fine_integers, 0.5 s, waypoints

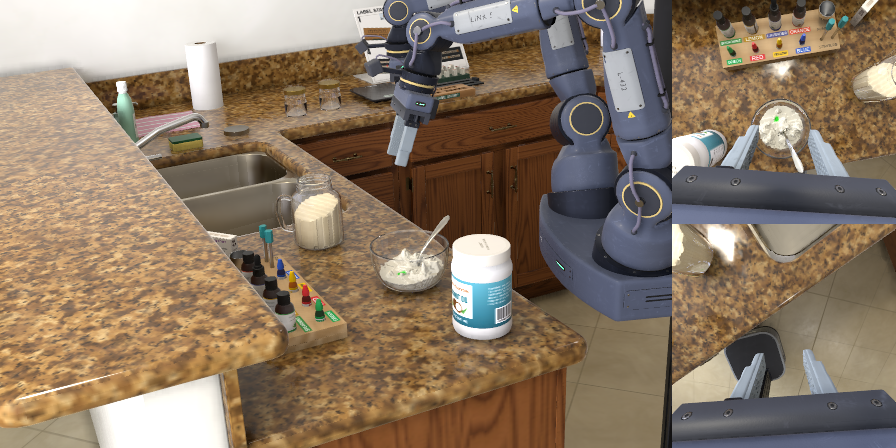R 415 -369 238, 0 0 -100, -17 -99 0, 45. L 479 46 262, 31 3 -95, 8 -100 0, 59. Base. Camera 650 1558 732, -3 -93 -37, -100 6 -7
41472,-36927,23835,-31287,2687,-23,4489,47868,4604,26168,-30846,-1270,-4867,5907,0,0,0

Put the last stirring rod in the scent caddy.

41472,-36929,23847,-31285,2684,-14,10955,47869,4590,26130,-30841,-1267,-4851,11000,9,3,2
